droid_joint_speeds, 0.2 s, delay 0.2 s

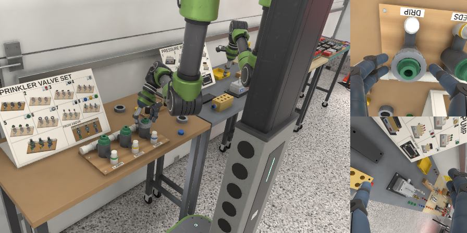R joints 41 -10 125 0 -110 0, 388 -486 259, 53 -46 -71, 53 -47 71, 126, tips 0 -75 146, 12 74 147, -12 74 147. L joints -32 -4 93 -35 -109 -64, 381 102 90, 0 0 -100, 0 100 0, 68, tips 0 43 145, 12 -42 147, -12 -42 146. Torso joints 840. Camera -433 893 792, 55 -67 -50, -73 -67 11

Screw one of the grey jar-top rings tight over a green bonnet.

[0.00, 0.00, 0.00, 0.00, 0.00, 0.00, 0.00, 0.000, 0.000, 0.000, 0.000, 0.000, 0.000, 0.000, 0.000, 0.000, 0.00, 0.00, 0.00, 0.00, 0.00, 0.00, 0.71, 0.000, 0.000, 0.001, 0.000, 0.028, 0.000, 0.000, 0.028, 0.000, 0.000]
